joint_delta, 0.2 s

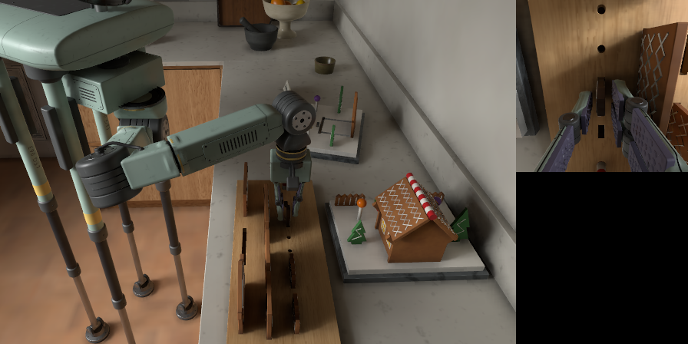R joints 59 106 -74 111 -69 99 114, 658 -2 60, 0 0 -100, -85 -52 0, 21. Torso joints 619. Base. Camera 977 -648 682, -43 69 -59, 85 53 0

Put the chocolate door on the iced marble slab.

R500498497502498498501500 B500500500
